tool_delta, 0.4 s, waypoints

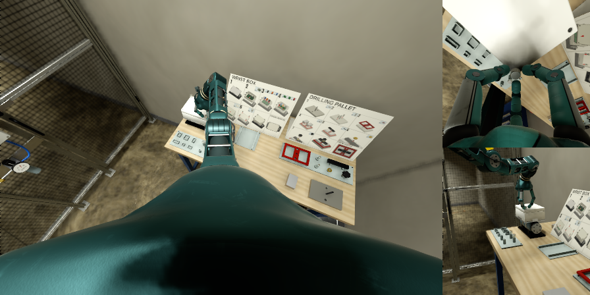R -85 673 546, 1 100 2, 100 -1 -7, 26, tips 0 -22 152, 18 11 152, -18 11 152. Base. Camera 853, 0 89 45, 100 0 0

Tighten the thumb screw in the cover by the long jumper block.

R499499498495522392503t500499500i502501501m499501501 B500500500
